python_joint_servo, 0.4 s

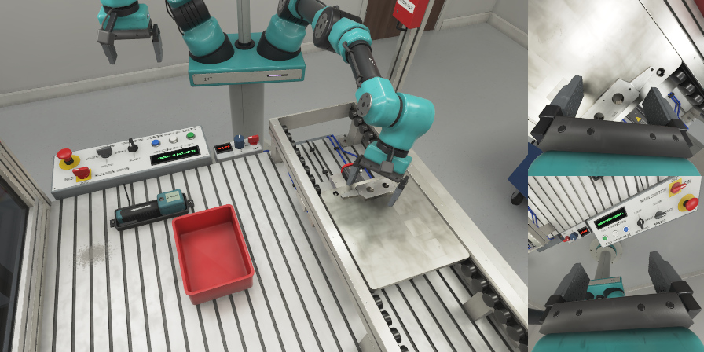R joints -12 26 79 -20 80 16, 636 -280 378, 0 0 -100, 0 -100 0, 94. L joints -2 69 23 -2 68 -43, 910 248 163, 34 -30 -89, -67 -75 0, 94. Camera 1389 -62 816, -64 7 -77, 10 100 1
right.servo_j([-0.205, 0.451, 1.384, -0.349, 1.391, 0.282])
right.gripper.move(0.094)
left.servo_j([-0.033, 1.208, 0.403, -0.039, 1.184, -0.750])
left.gripper.move(0.094)

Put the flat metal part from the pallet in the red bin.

left.servo_j([-0.033, 1.208, 0.404, -0.038, 1.183, -0.750])
left.gripper.move(0.043)
